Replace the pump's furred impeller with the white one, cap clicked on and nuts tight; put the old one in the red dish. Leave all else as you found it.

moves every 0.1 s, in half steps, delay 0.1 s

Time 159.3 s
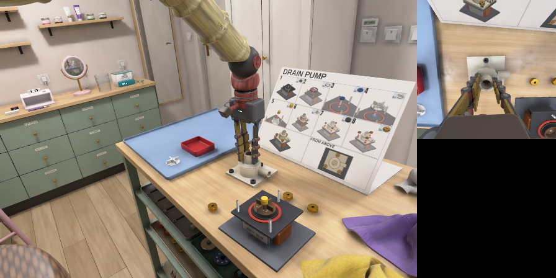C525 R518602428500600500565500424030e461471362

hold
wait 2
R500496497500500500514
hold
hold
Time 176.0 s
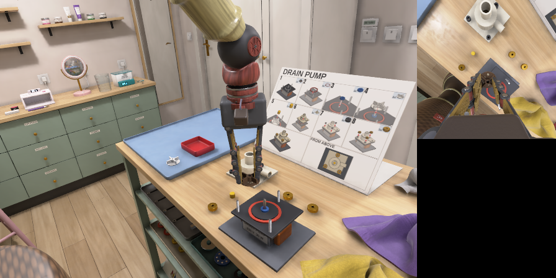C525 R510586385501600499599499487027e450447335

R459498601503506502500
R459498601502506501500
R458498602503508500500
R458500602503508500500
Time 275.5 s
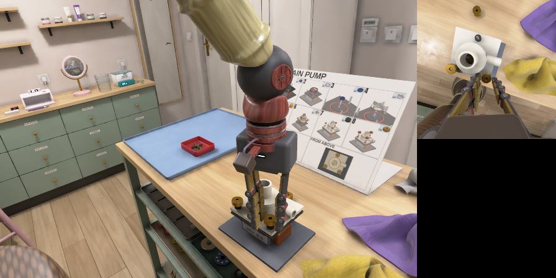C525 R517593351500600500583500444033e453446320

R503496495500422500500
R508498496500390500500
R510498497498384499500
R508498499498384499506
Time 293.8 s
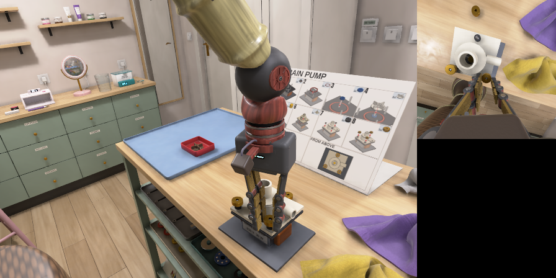C525 R517594351501600500581499442022e452446320

R505496493500414500500
R511498495499380502500
R511498498497374500500
R510498502498372499500
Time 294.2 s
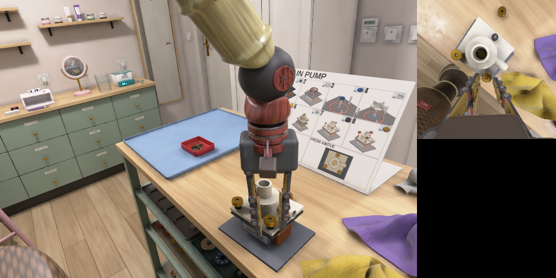C525 R518594350500600500600500495032e453446320

R508496503500372497500
R505496503500372500500
R505496506498378499486
R504498505498408499500
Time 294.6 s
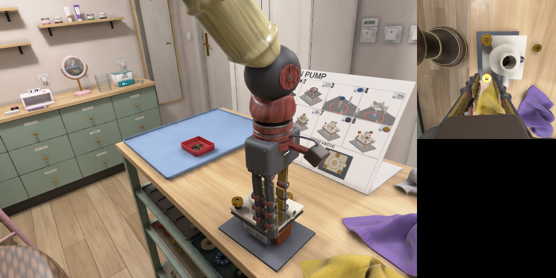C525 R520593351500600500566500575032e454447320

R500498503500450500500
R497496498500522500500
R495496494503584500500
R491496491503620500500
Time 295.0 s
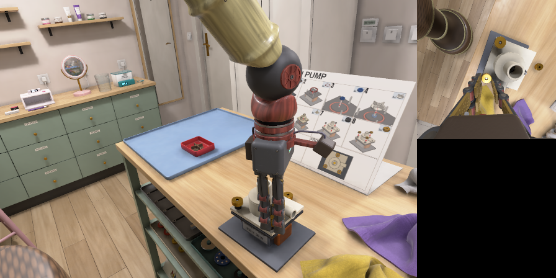C525 R520594352500600500554500584024e455447321

R489496492502628501492
R489496495500628503500
R488496496502626501500
R488496499502626501504
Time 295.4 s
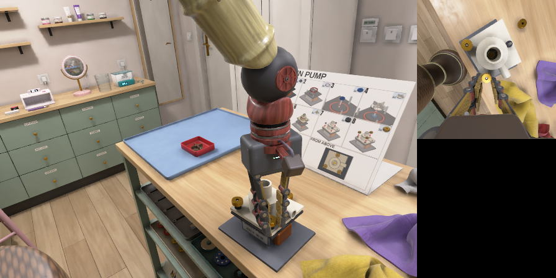C525 R518594350500600500599500512023e454447320

R489496502502622501515
R492496501502594501509
R494496501502560501500
R496496499502528501500
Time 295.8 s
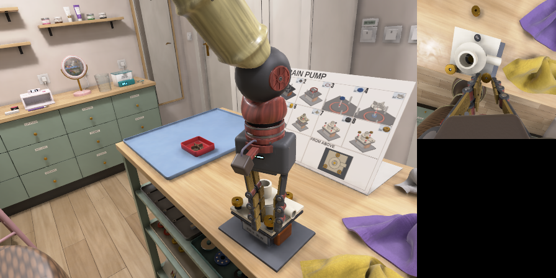C525 R517594351501600500581499442029e452446320

Re519494511
hold
hold
hold
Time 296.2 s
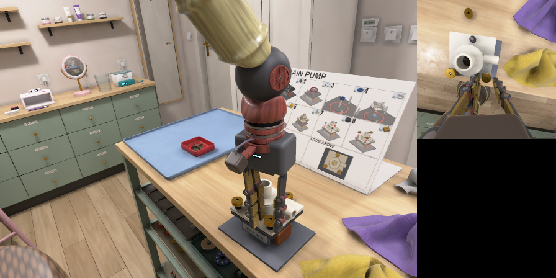C525 R516593351501600500577500436032e453445320

hold
hold
R502498497500452500500
R506498495498402499500
R509498494498374499500
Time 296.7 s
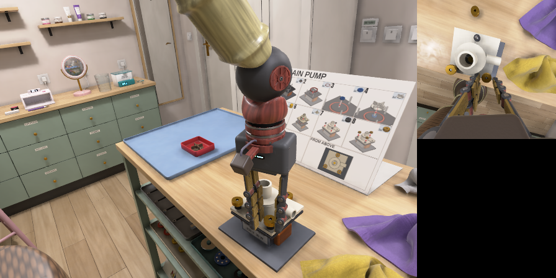C525 R517594351500600500588500453032e453445320

R510496497498372499500
R510496500498372499500
R509496504498374499500
R507498505498374499500
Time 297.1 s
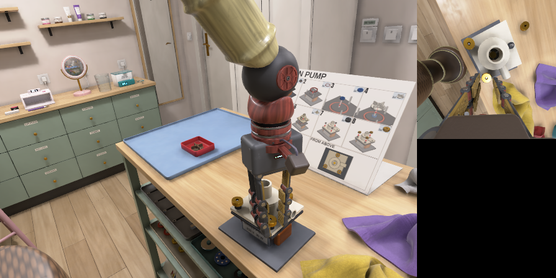C525 R519594350500600500592500539032e455446320

R505498506498378499486
R502498504500406500500
R500496503500448500500
R497496498500522500500
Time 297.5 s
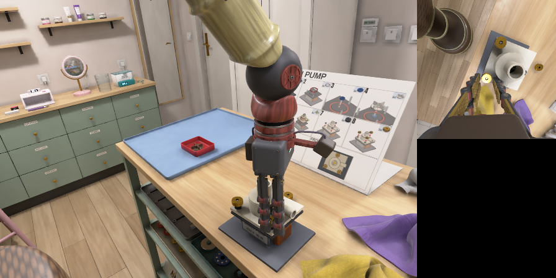C525 R520594352500600500541500591029e456447321

R495496494500586500500
R491496491503620500500
R489496492503628500500
R489496495502628501492
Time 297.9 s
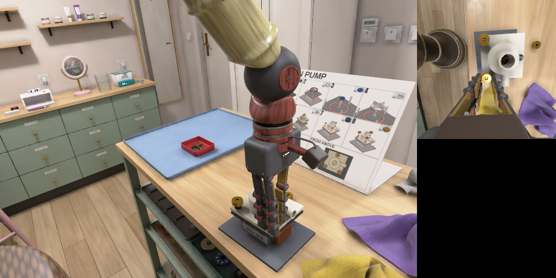C525 R519594351501600500584499554023e455446320

R487496498500628503500
R487496501500626503500
R489496502502620501515
R492496501502594501509
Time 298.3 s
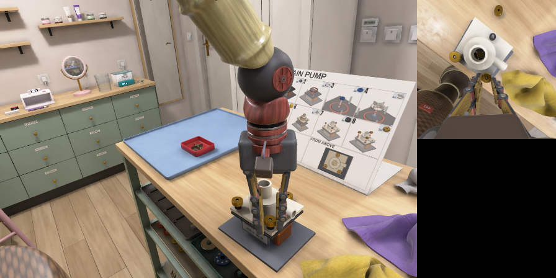C525 R517594350501600499595499469023e454446320

R494496501502560501500
R497496500502528501500
hold
hold
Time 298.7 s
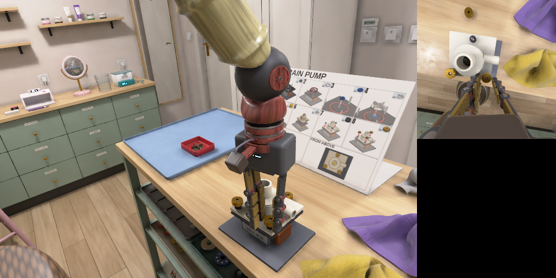C525 R516594351500600500577499436032e453445320

hold
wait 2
R498474499
R498450499
R504426508
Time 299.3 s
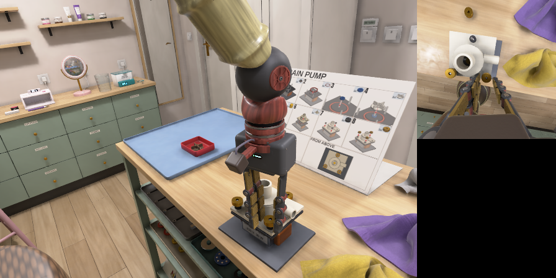C525 R516593351500600500577500436032e453445320

R508422523500502500503
R527434556
R541458585
R553484603
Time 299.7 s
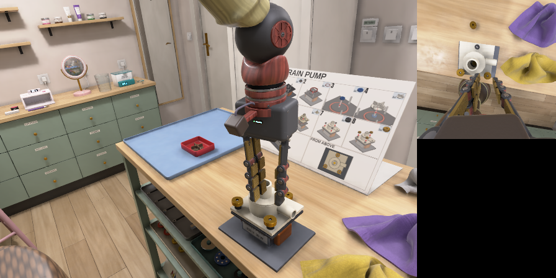C525 R518580354501600500576500435032e447441319

R555504607
R551522602
R547536597503502500500
R541556588
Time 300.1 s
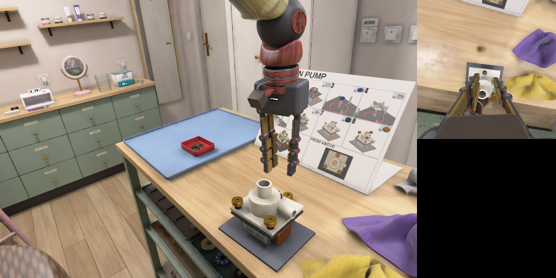C525 R530579377500600499576499435035e457448331

R538574578
R529590559
R522594542
R511582520
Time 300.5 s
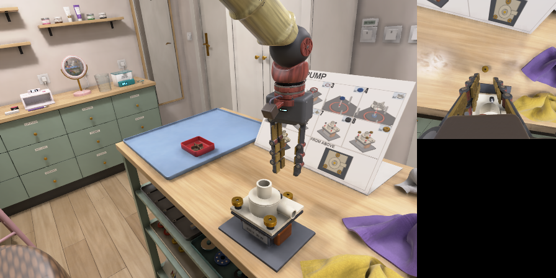C525 R538593393499600499576500435035e468462343

R504560505
R500530497
hold
hold
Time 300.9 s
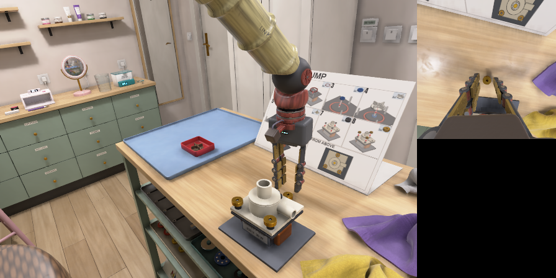C525 R539607396500600500576500435035e473471347

hold
hold
hold
hold
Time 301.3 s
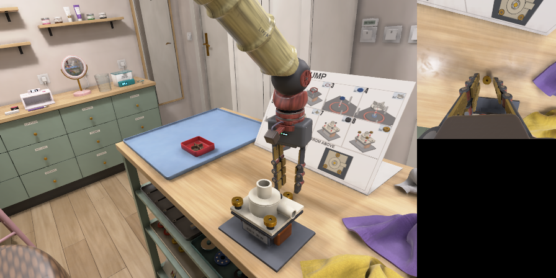C525 R539607396500600500576500435035e473471347

R501498498
hold
hold
R500496497
hold
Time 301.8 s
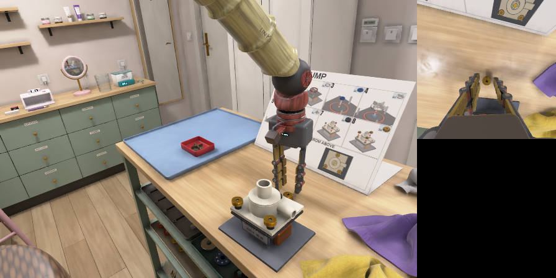C525 R540607396500600500576500435035e473471347

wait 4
R498510496
R498524496
R498530496
R500520497
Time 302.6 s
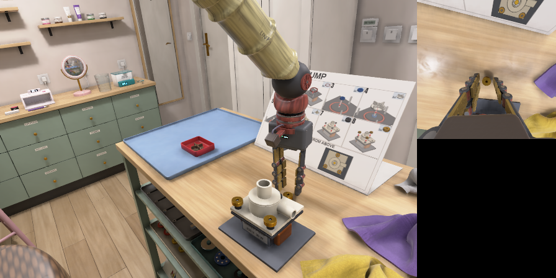C525 R539609396500600500576500435035e474472348

R500508497
hold
hold
R498496499500500500480
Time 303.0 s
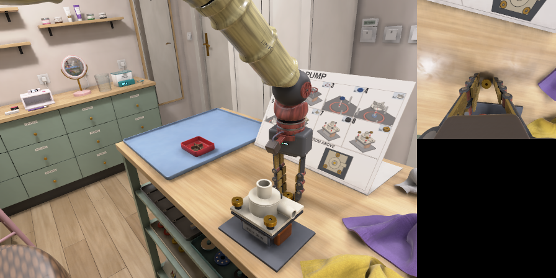C525 R540613396500600500576500435035e474474348

hold
hold
hold
hold
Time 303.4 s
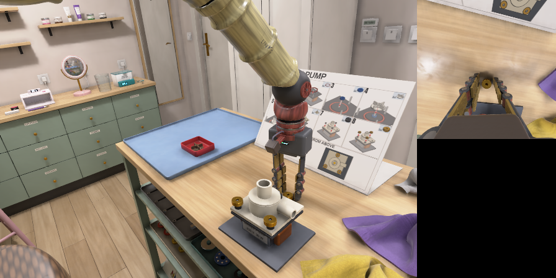C525 R540613396500600500576500435035e474474348

hold
hold
hold
hold
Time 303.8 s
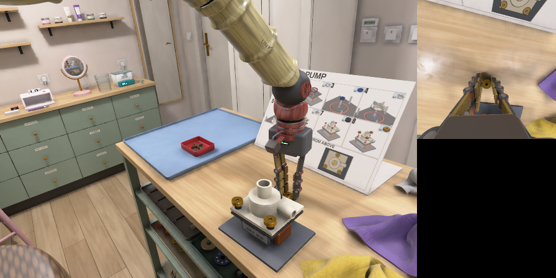C525 R540612396500600500576500435023e474474348

hold
R500494497500500500490
R498486496
R500480497
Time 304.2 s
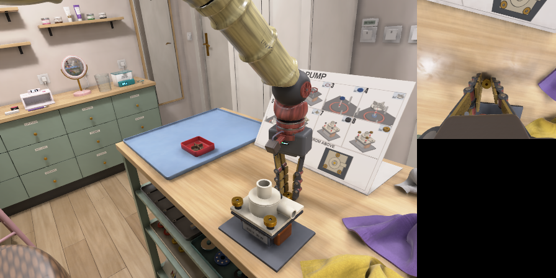C525 R540612396500600500576500435022e474474348

R500476497
R500480497
hold
R498494499
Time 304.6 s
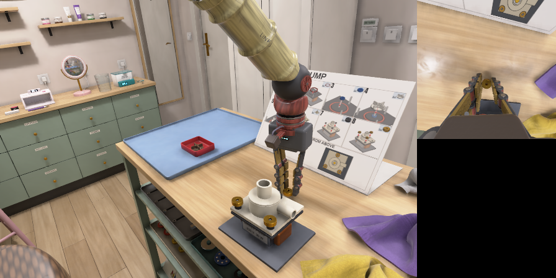C525 R540609396500600500576500435022e473472347

hold
hold
hold
hold
R495480487500502500500
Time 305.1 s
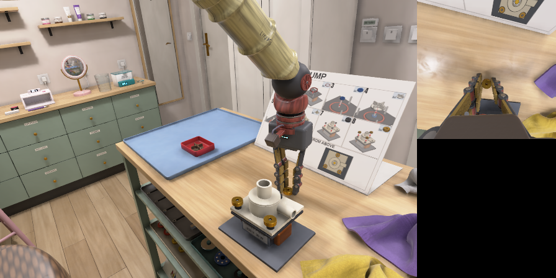C525 R539609396500600500576500435022e473472347

R487460474
R477436457501506498500
R469424444500508500500
R464418436500508500500
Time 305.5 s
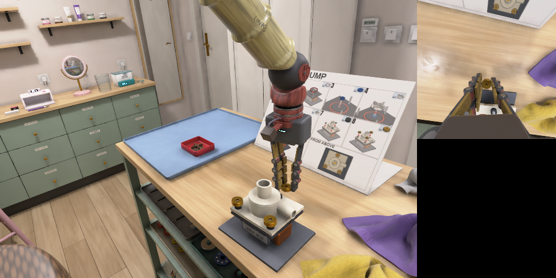C525 R536600390501600500574500432022e470465343

R465424434499508502500
R471442443
R477462457498506503500
R487494476
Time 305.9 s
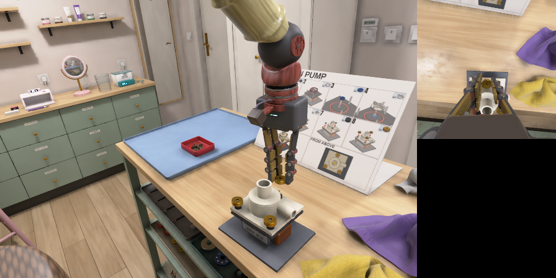C525 R530587378501600501571500429022e460452334

R495518489
R500520497
R498506499
hold
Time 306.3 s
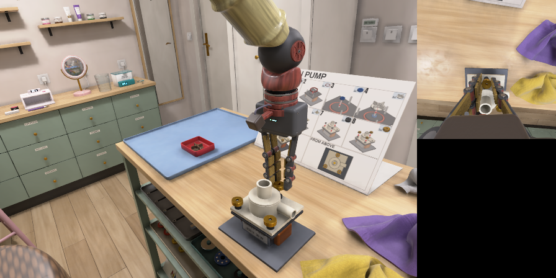C525 R529590377500600500569500428022e461453333

hold
hold
hold
hold
